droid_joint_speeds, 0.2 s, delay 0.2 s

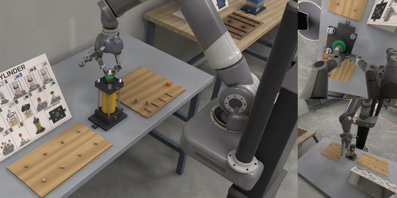R joints -16 33 -21 98 -2 61 -40, 621 1 219, -1 0 -100, 97 23 -1, 8, tips 0 -18 175, 30 115 164, 0 14 177, -30 114 166. Torso joints 830. Base. Camera -253 967 1101, 44 -65 -62, -78 -62 10

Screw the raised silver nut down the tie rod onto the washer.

[0.00, 0.01, 0.01, -0.01, -0.01, 0.03, 0.02, 0.89, 0.000, -0.008, 0.001, 0.000, 0.000, 0.000, 0.000, 0.009, 0.001, 0.000, 0.006, 0.000, 0.000, 0.000, 0.000, 0.00]
